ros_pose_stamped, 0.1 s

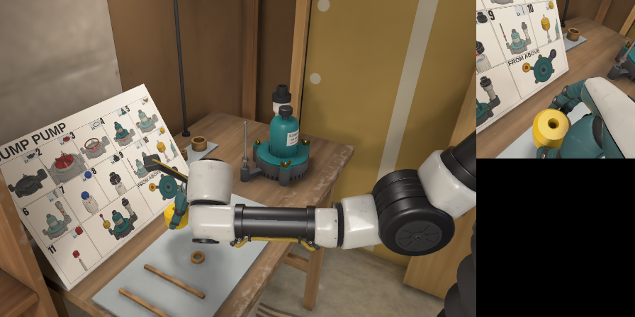R 562 -388 883, 43 -4 -90, -2 -100 3, 45, tips 15 15 124, 24 75 126, 6 75 126, -10 43 56, -22 42 51. Base. Camera 373 227 1410, 8 -85 -52, -100 -10 0
pose: {position: {x: 0.5624, y: -0.3882, z: 0.8829}, orientation: {x: 0.975, y: -0.006, z: 0.220, w: 0.017}}
gripper: {position: 0.0451}
thumb: {thumb_x: 0.0153, thumb_y: 0.0148, thumb_z: 0.1243}
index: {index_x: 0.0236, index_y: 0.0748, index_z: 0.1257}
middle: {middle_x: 0.0060, middle_y: 0.0752, middle_z: 0.1255}
ring: {ring_x: -0.0100, ring_y: 0.0432, ring_z: 0.0556}
little: {little_x: -0.0219, little_y: 0.0415, little_z: 0.0507}
base: {forward: 0.0000, left: 0.0000, turn_left: 0.000}

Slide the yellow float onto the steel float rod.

pose: {position: {x: 0.5379, y: -0.4302, z: 0.9095}, orientation: {x: 0.978, y: -0.065, z: 0.190, w: 0.051}}
gripper: {position: 0.0295}
thumb: {thumb_x: 0.0162, thumb_y: 0.0292, thumb_z: 0.1223}
index: {index_x: 0.0228, index_y: 0.0678, index_z: 0.1246}
middle: {middle_x: 0.0060, middle_y: 0.0672, middle_z: 0.1237}
ring: {ring_x: -0.0102, ring_y: 0.0437, ring_z: 0.0554}
little: {little_x: -0.0215, little_y: 0.0415, little_z: 0.0506}
